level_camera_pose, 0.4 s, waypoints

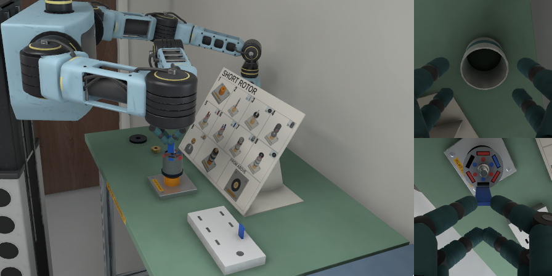R -70 505 1076, 3 100 0, 99 -3 -11, 11, tips 19 -13 131, 19 15 131, -19 6 128, -19 -6 128. L 170 598 1517, 0 100 0, 100 0 10, 66, tips 19 42 131, 19 -41 131, -19 -41 131, -19 41 131. Base. Camera 677, 2 42 91, 100 -5 0
R483626519503600500599497489011t500500500i500500500m500500500r500500500 L542649629500600500600500510066t500500500i500500500m500500500r500500500 B500500500

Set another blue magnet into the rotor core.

R483628519503600501599497489000t500511495i500480490m500490495r500509495
